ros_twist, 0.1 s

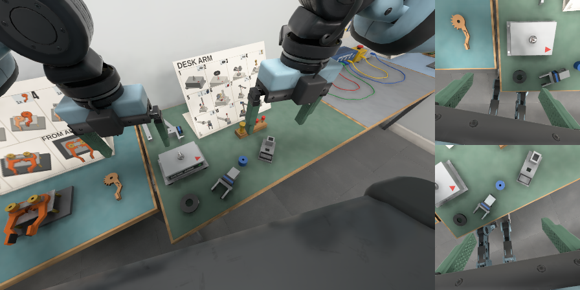R 386 -195 270, 0 0 -100, 0 -100 0, 110. L 420 102 240, 0 0 -100, 0 -100 0, 110. Base. Head -14 52. Camera 194 -19 483, 60 -15 -79, -24 -97 0

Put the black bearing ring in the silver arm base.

right_twist: {linear: {x: 0.000, y: 0.000, z: 0.000}, angular: {x: 0.00, y: 0.00, z: 0.00}}
right_gripper: {position: 0.110}
left_twist: {linear: {x: 0.000, y: 0.000, z: 0.000}, angular: {x: 0.00, y: 0.00, z: 0.00}}
left_gripper: {position: 0.110}
cmd_vel: {linear: {x: 0.011, y: 0.045}, angular: {z: -0.10}}
head: {pan: 0.00, tilt: 0.00}
